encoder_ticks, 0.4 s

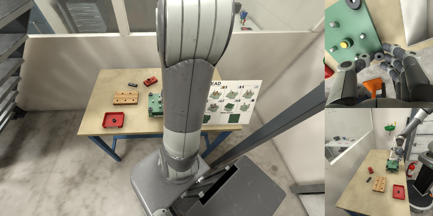R joints 24 9 -12 136 -8 42 100, 352 -203 127, 0 1 -100, -86 -51 0, 23, tips 0 -23 176, 30 15 177, 0 23 178, -30 15 177. Torso joints 816. Base. Head -36 55. Camera -2 115 795, 46 -34 -82, -59 -81 0
2318,2146,1915,3592,1961,2527,3189,23,0,-23,176,30,15,177,0,23,178,-30,15,177,816,0,0,2048,1638,2674

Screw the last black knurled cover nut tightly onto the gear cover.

2244,2151,1839,3592,1978,2522,3700,8,0,-18,174,30,16,177,0,14,176,-30,14,177,816,0,0,2048,1638,2674
